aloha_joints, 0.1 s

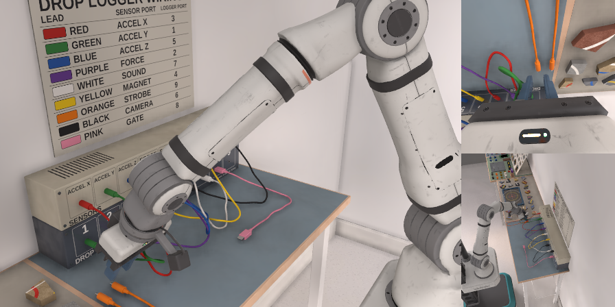R joints -48 22 109 -41 34 79, 498 363 871, 51 1 -86, -2 100 0, 23. Torso joints 350. Camera -14 752 1340, 54 -75 -39, -81 -58 0
[-0.838, 0.379, 1.908, -0.721, 0.601, 1.375, 0.20, 0.350]

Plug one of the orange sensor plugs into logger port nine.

[-0.833, 0.409, 1.914, -0.703, 0.576, 1.369, 0.20, 0.350]
